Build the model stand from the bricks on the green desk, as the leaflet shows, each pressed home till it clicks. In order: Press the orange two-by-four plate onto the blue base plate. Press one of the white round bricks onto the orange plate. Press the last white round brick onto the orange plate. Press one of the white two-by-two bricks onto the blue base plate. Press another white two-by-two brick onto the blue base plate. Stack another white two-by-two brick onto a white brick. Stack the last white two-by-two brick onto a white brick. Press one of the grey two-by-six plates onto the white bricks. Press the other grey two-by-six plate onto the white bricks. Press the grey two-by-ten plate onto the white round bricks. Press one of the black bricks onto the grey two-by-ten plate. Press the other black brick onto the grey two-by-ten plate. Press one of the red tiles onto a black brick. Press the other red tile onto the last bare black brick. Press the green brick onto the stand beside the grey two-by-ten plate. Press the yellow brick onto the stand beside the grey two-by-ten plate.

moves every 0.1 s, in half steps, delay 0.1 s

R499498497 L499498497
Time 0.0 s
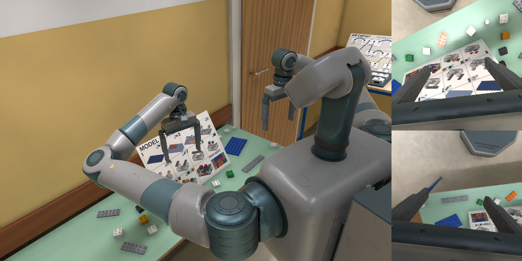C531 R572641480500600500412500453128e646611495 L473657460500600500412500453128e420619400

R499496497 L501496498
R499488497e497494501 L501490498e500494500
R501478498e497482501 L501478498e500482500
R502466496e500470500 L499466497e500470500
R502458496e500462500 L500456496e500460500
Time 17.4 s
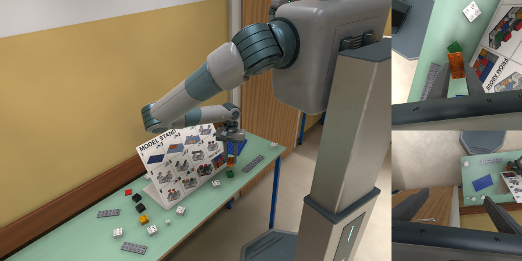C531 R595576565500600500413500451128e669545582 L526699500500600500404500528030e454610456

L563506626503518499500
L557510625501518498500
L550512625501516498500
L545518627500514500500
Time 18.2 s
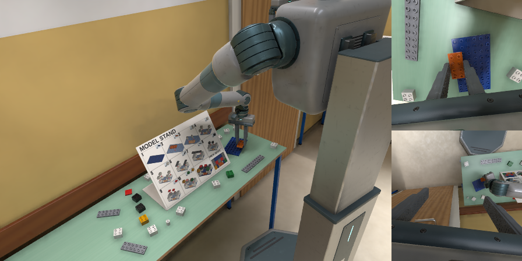C531 R595576565500600500413500451128e669545582 L545705543500600499410500544030e482610491

L501524518
L496512500
L496506494
L498502495500500500500
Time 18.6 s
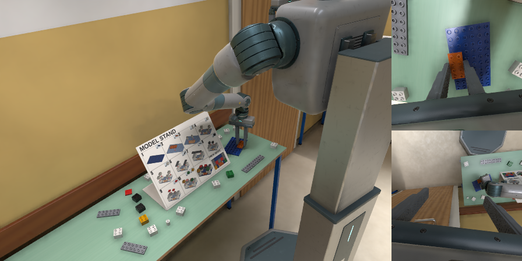C531 R595576565500600500413500451128e669545582 L545710547500600500411500545030e487612492

hold
hold
hold
hold
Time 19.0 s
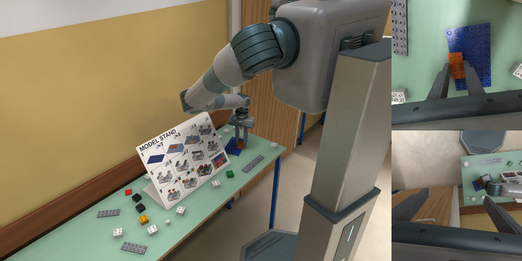C531 R595576565500600500413500451128e669545582 L545710547500600500411500545030e487612492

hold
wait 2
L497498497
hold
hold
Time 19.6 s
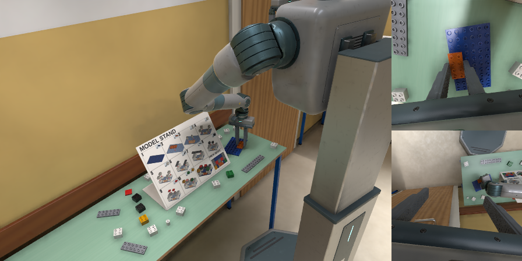C531 R595576565500600500413500451128e669545582 L545710547500600500411500545030e487612492

hold
L497500497
hold
L495500496
L497500497
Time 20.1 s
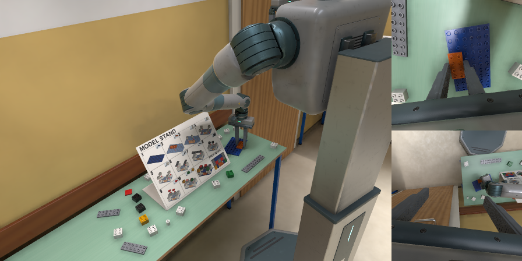C531 R595576565500600500413500451128e669545582 L545710546500600500411500545030e487612492

L497502497
hold
L500504496
L501504498
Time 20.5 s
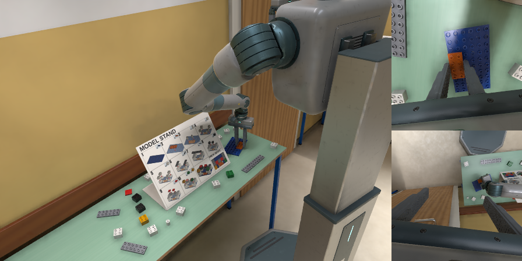C531 R595576565500600500413500451128e669545582 L544711546500600500411500545030e487612492

L501508498
L499514497
L499520497
L499526497
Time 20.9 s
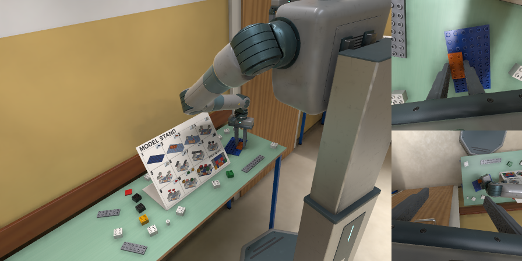C531 R595576565500600500413500451128e669545582 L544711546500600500411500545030e487612492

L499528497
L500524496
L498514495
L498506495
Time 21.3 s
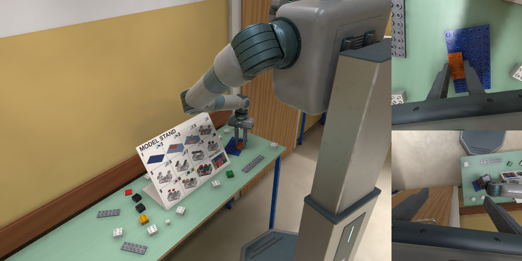C531 R595576565500600500413500451128e669545582 L544712546500600500411500546031e488613492

L497504497
hold
hold
L497504497
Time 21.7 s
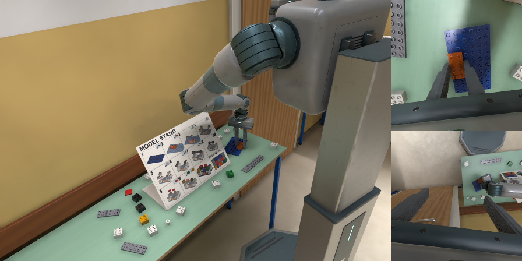C531 R595576566500600500413500451128e669545582 L544712546500600500411500546030e487613492

hold
L497502497
L498496495
L498490495
hold
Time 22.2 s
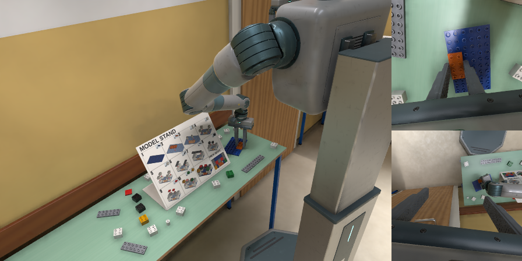C531 R595576565500600500413500451128e669545582 L544712546500600500411500545030e487613492

L501492498
hold
hold
L500498500
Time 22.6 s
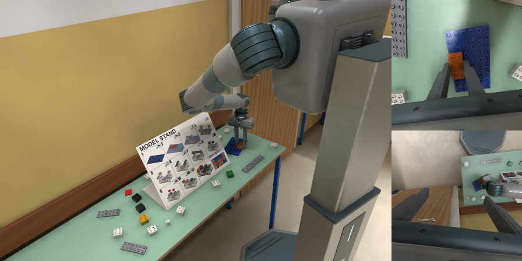C531 R595576565500600500413500451128e669545582 L544711546500600500411500545030e486612492

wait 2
L499500497
L499502497
L499504497
L501504498
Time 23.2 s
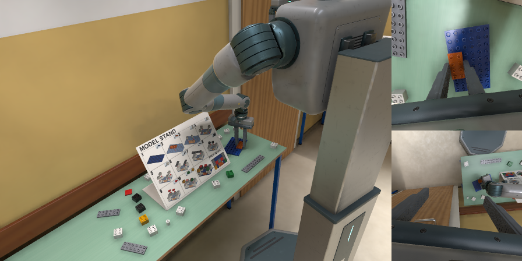C531 R595576565500600500413500451128e669545582 L544711546500600500411500545030e487612492

L501504498
L501506498
L499510497
L499514497
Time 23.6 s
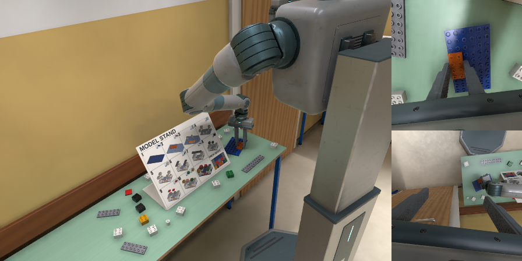C531 R595576565500600500413500451128e669545582 L544712546500600500411500545030e487612492

L499520497
L499524497
L499524497
hold
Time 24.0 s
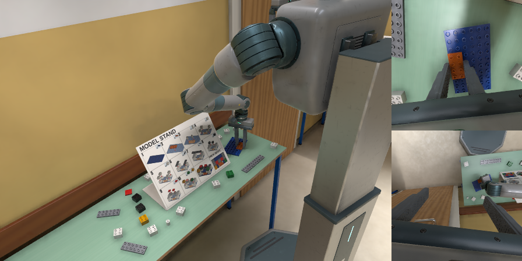C531 R595576565500600500413500451128e669545582 L544712546499600500411499545030e488613492

L499514497
L499506497
L499504497
hold
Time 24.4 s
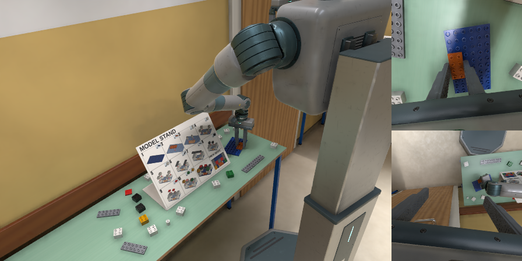C531 R595576565500600500413500451128e669546582 L544712546499600500411499545030e488613492

L500504496
hold
hold
L500502496
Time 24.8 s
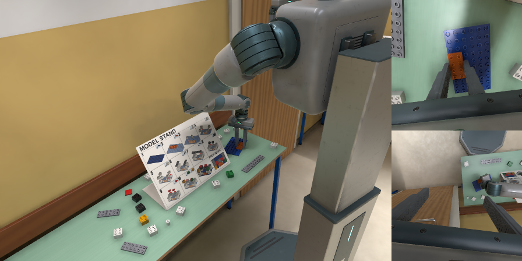C531 R595576565500600500413500451128e669545582 L544712547499600501411499545030e488613492

L502500496499500497514
L502498496499500497508
hold
hold
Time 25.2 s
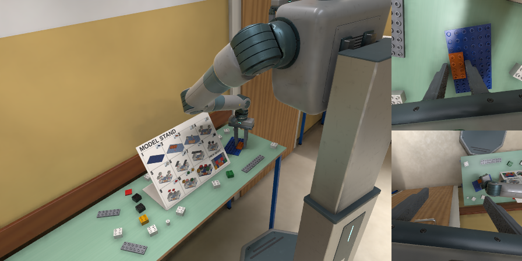C531 R595576565500600500413500451128e669545582 L545712547499600500411499545039e488613492

L500496496
L500484496
L499474497
L498474499
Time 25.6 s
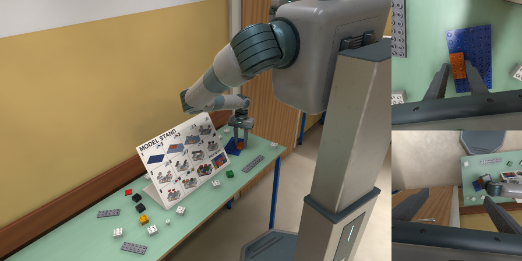C531 R595576565500600500413500451128e669545582 L545711546500600500411500545038e487612492

hold
hold
hold
L499498497500500500461
hold
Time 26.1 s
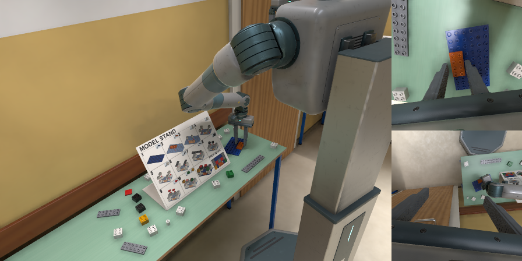C531 R595576565500600500413500451128e669545582 L544709547500600500411500545038e486611493

hold
hold
L501502498
L500508500
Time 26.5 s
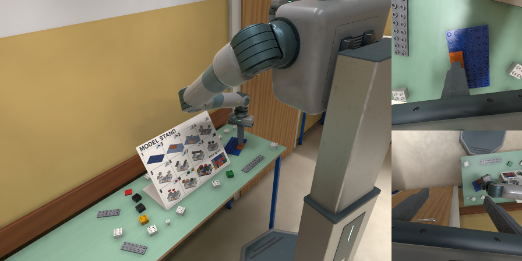C531 R595576565500600500413500451128e669545582 L544708546500600500411500545000e486611493

L501514498
L499518497
L499518497
L499522497
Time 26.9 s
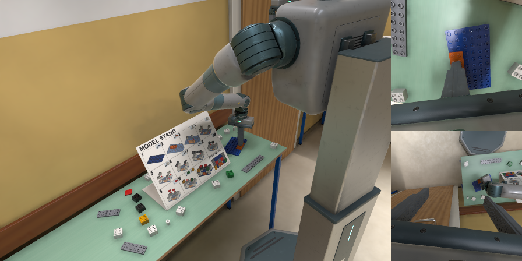C531 R595576565500600500413500451128e669545582 L544710547500600500411500545000e487611493

L497526497
hold
L497516497
L499502497e501508494
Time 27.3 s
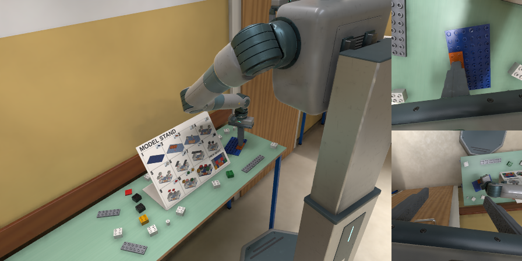C531 R595576565500600500413500451128e669545582 L544711547500600500411500545000e487612493

L499494497
hold
L499494497
hold
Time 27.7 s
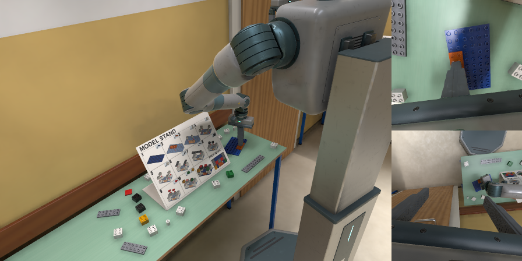C531 R595576566500600499413500451128e669546582 L544710547500600500411500545000e487612492

hold
hold
L497472492
L492446479
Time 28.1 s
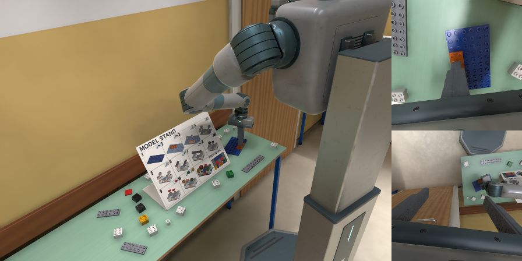C531 R595576565500600500413500451128e669545582 L544710547500600500411500545000e487612492

L480426449500498500500
L466426416500498500530
L453434392500496500500
L444444382498496499500
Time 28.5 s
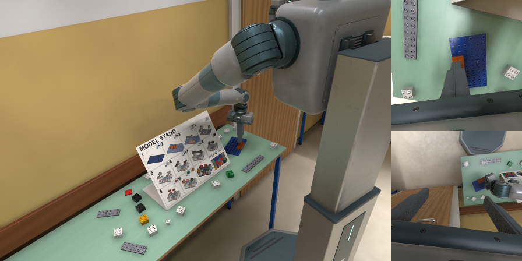C531 R595576566500600500413500451128e669545582 L542700540500600500411499545012e478608489

L440460377498494499500e412486418
L435470379498494499500e418490409
L436480376498492499500
L436484376498492499500
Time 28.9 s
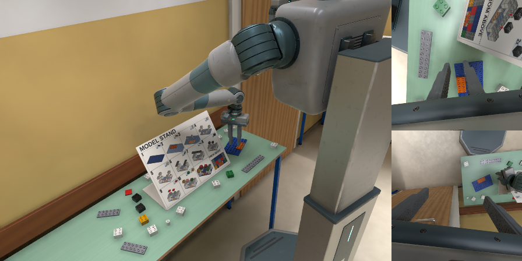C531 R595576565500600500413500451128e669545582 L532692520500600501409500542030e462605476

L436486376498492499500
L432486380497492501500
L430490384497492501500
L429496388497492501500
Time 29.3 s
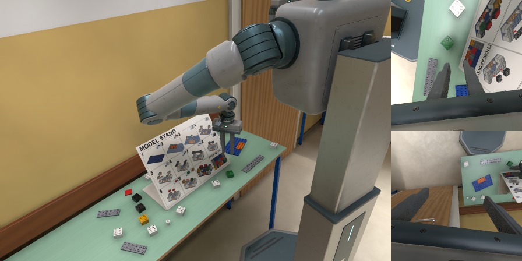C531 R595576565500600500413500451128e669545582 L520689499500600501407500538030e449602457

L429502388500492500500
L427504387500492500500
L424510388500492500500
L420512392500492500500
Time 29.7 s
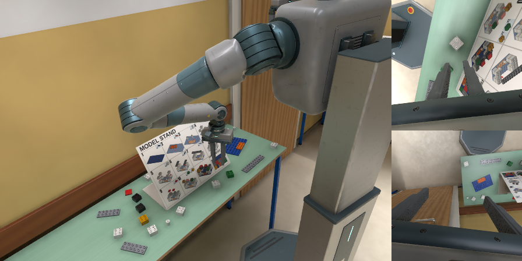C531 R595576565500600500413500451128e669545582 L508689480500600500406500533030e440597436

L418516396500492500500
L417516398500492500500
L414518401500492500500
L409520401499492502500
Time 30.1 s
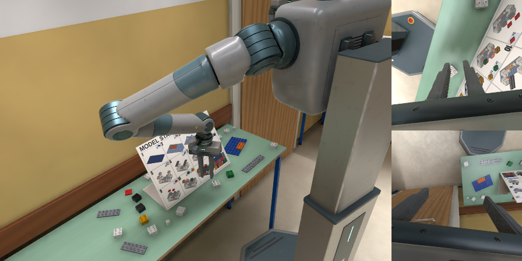C531 R595576565500600500413500451128e669545582 L493691462500600500404500528030e434587413

L408522404499492502500
L406522408500492500500
L407522411500494500500
L404522412500494500500
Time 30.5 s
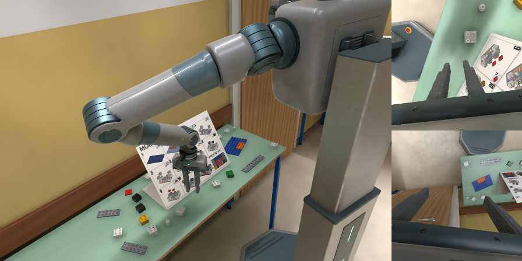C531 R595576565500600500413500451128e669545582 L477695446500600500403500524030e434576395

L407526411
L411532417
L425538432500498500500
L444540450
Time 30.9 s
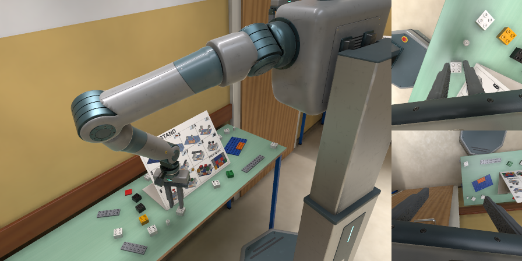C531 R595576565500600500413500451128e669545582 L461700431501600500402501521030e435567383

L469530472
hold
hold
L503498499
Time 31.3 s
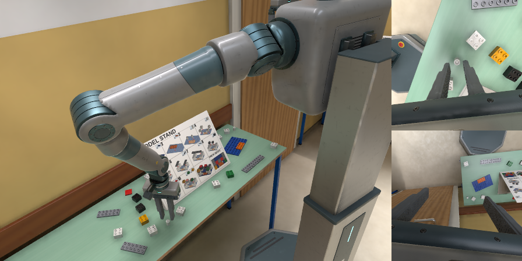C531 R594576565500600500413500451128e669545582 L453706424501600500402501521030e436567382

hold
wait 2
L504498500
L506498501
hold
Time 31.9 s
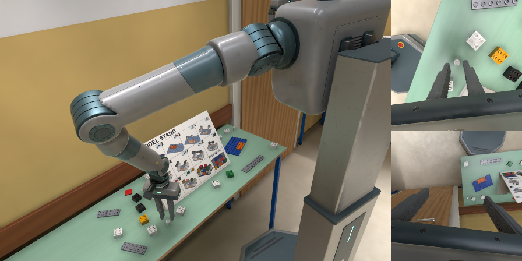C531 R595576565500600500413500451128e669545582 L453706424501600500402501521030e436567382

hold
hold
L498504495
L495510491
L496518489
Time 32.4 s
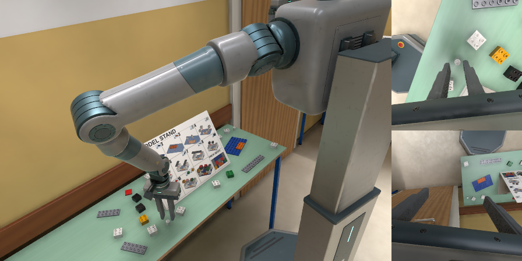C531 R595576565500600500413500451128e669545582 L453706424500600500402501521030e436567382

L500522491
L501522494
L502518496
L503512499
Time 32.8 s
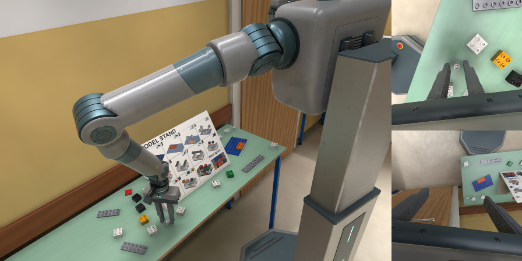C531 R595576565500600500413500451128e669545582 L453710423501600500402501521030e436569383

L503508499
L503504499
hold
hold
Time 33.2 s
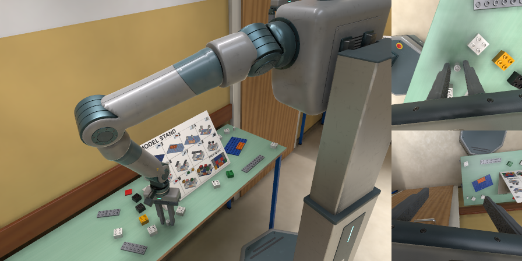C531 R595576565500600500413500451128e669545582 L453712423501600500402501521030e436571384

L503498499499500502470
hold
hold
hold
hold
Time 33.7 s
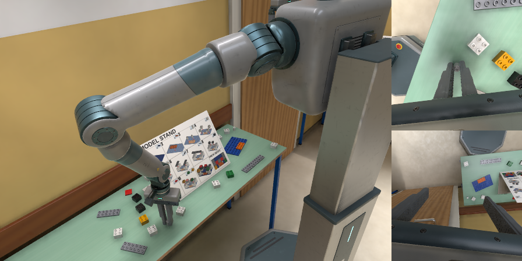C531 R595576565500600500413500451128e669545582 L453712423500600499402500521014e436571384

hold
L510476507
L522454519
L548438540e495480502
L573442560
L593450576
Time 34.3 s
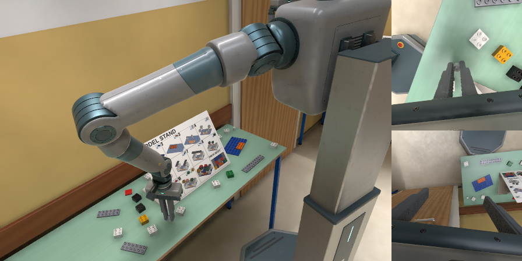C531 R594576565500600500413500451128e669545582 L456706426500600500402500521014e435569383

L601460582
L606468586
L607474589
L602482589
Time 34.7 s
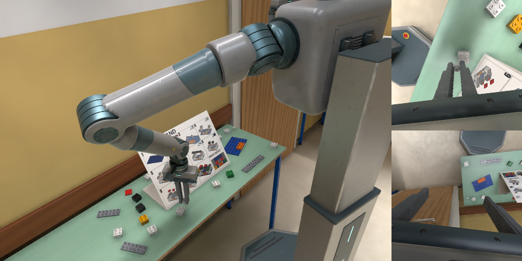C531 R595576565500600500413500451128e669545582 L472699439500600499402500521014e434574390

L597486591e502570600
L592490596e509572614
L592492602e514572621
L590496606e524574625
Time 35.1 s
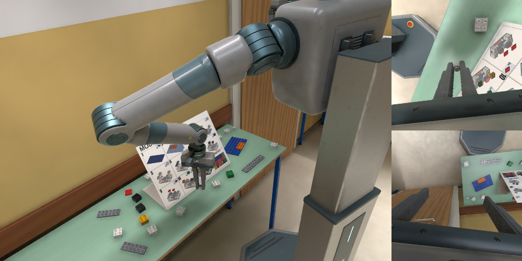C531 R595576565500600500413500451128e669545582 L489696455500600500402500521014e435586407

L587498606e532568627
L586498610e539562630
L584498609e546556629
L583498611e551550627
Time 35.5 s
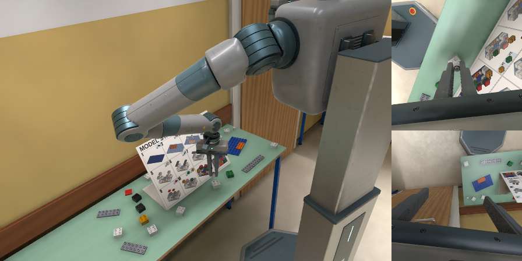C531 R595576565500600500413500451128e669545582 L504696474500600499402500521014e440599429

L580498612e556542623
L573498613503500499500e558532617
L569500613
L564502613
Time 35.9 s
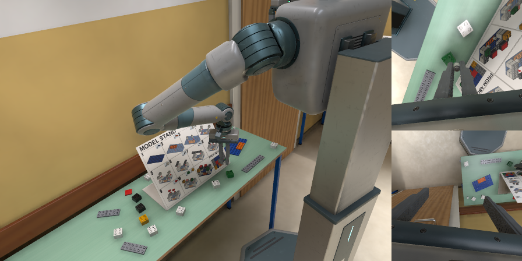C531 R595576565500600500413500451128e669545582 L518696494500600499402500521014e449607450

L564502613
L564506613
L564512613
L560518618
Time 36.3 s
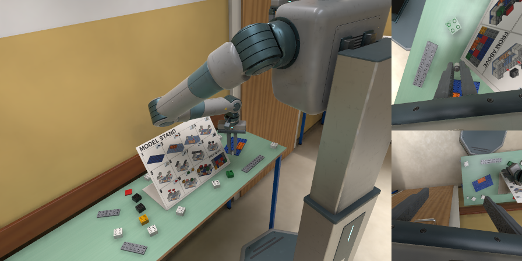C531 R595576565500600500413500451128e669545582 L530697513500600499402500521014e461610468

L554524617
L546532601
L537536577
L525532542
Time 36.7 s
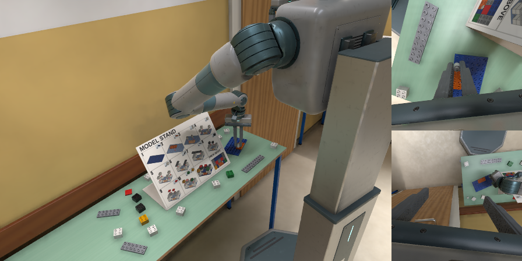C531 R595576565500600500413500451128e669545582 L540701534500600499402500520014e475611484

L512524517
L504514502
L501508498
hold
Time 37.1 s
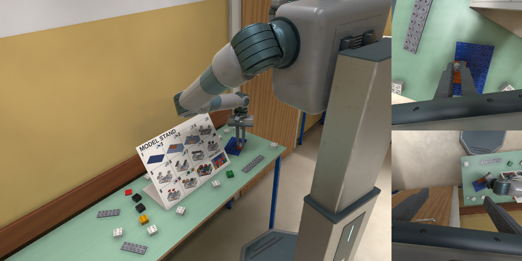C531 R595576565500600500413500451128e669545582 L543706540500600500402500521014e481613487

hold
L499500497
hold
hold
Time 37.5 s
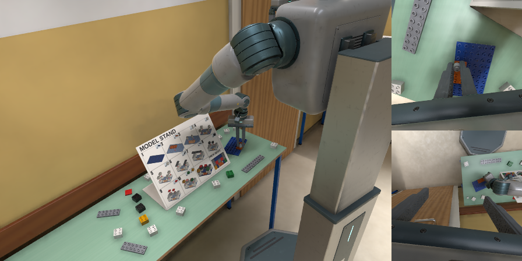C531 R595576565500600500413500451128e669545582 L543707540500600500402500521014e481613487

hold
hold
L497498497
hold
hold
